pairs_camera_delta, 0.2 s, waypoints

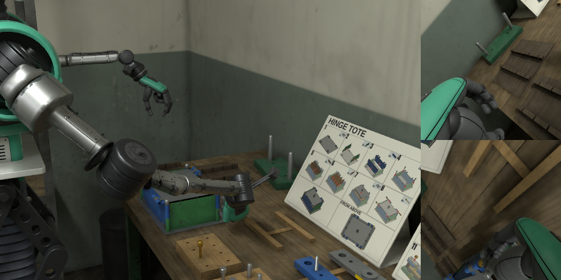R 46 157 1423, -40 -23 89, 33 87 37, 0, tips 15 43 124, 24 52 125, 6 51 125, -10 40 60, -21 40 54. L -190 -99 1821, 0 95 31, -100 0 0, 31, tips 15 -24 124, 23 -70 125, 6 -70 125, -10 -40 66, -21 -39 60. Base. Camera 664, 0 -95 -31

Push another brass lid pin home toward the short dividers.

R: position x=+0 y=+1 z=-2 rotation rx=+0.0 ry=+0.7 rz=+0.1 thumb thumb_x=+1 thumb_y=+6 thumb_z=-2 index index_x=-1 index_y=-3 index_z=-1 middle middle_x=+0 middle_y=-2 middle_z=-1 ring ring_x=+0 ring_y=+2 ring_z=+1 little little_x=+0 little_y=+0 little_z=+1 | L: position x=+0 y=+0 z=-1 rotation rx=-0.4 ry=+0.1 rz=+0.1 grip=-1 thumb thumb_x=+0 thumb_y=+0 thumb_z=+0 index index_x=+0 index_y=+0 index_z=+0 middle middle_x=+0 middle_y=+0 middle_z=+0 ring ring_x=+0 ring_y=+0 ring_z=+0 little little_x=+0 little_y=+0 little_z=+0 | base forward=+0 left=+0 turn_left=+0.0
